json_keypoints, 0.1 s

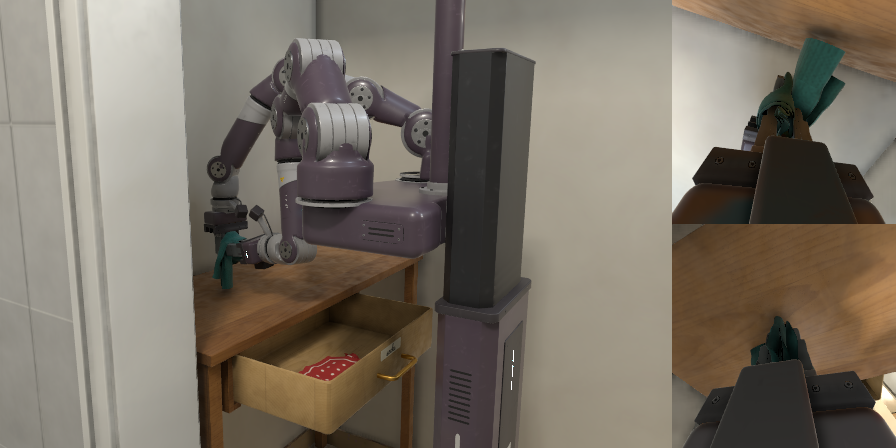R 493 -2 874, -1 -1 -100, -19 -98 1, 20. L 458 7 910, 97 -19 -15, 17 98 -13, 21. Base. Camera -426 956 1203, 52 -83 -18, -85 -53 0
{"right": {"points": [493.9, -1.0, 994.1, 496.5, 17.9, 874.0, 488.8, -21.7, 874.3]}, "left": {"points": [341.3, 29.3, 927.8, 461.3, 26.7, 907.2, 454.2, -13.4, 912.4]}, "base": [0.0, 0.0, 0.000]}

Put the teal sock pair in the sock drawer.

{"right": {"points": [496.8, -0.3, 993.2, 499.0, 14.0, 873.0, 492.9, -16.9, 873.4]}, "left": {"points": [338.9, 29.7, 928.8, 459.4, 29.4, 908.1, 451.2, -16.3, 914.0]}, "base": [0.0, 0.1, 0.000]}
